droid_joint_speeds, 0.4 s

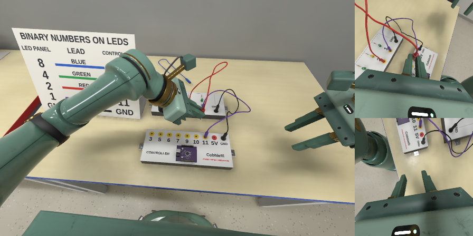R joints 67 80 -41 136 138 -104 -2, 367 -262 184, 0 35 -94, 100 0 0, 40. L joints 64 25 -54 127 89 -93 35, 434 -34 164, 18 -69 -71, -97 -26 0, 9. Torso joints 215. Base. Head 5 56. Camera 193 6 485, 56 5 -83, 9 -100 0

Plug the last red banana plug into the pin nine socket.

[0.00, 0.00, 0.00, 0.00, 0.00, 0.00, 0.00, 0.63, -0.41, 0.24, 0.08, 0.13, -0.20, 0.19, -0.33, 1.00, 0.000, 0.000, 0.000, 0.000, 0.00, 0.00]
